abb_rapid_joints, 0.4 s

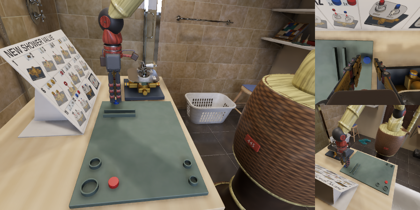R joints 27 40 29 67 0 44 -26, 648 -311 52, 0 0 -100, -2 -100 0, 38. Torso joints 258. Camera 631 310 372, -23 -83 -51, -97 22 8
MoveAbsJ [26.7,40.1,28.9,66.9,-0.1,43.7,-25.5], vmax, fine, tool0;
g_MoveTo 38.4;
Set_torso [257.6];

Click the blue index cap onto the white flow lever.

MoveAbsJ [26.8,40.6,29.4,66.9,0.0,42.2,-25.7], vmax, fine, tool0;
g_MoveTo 33.3;
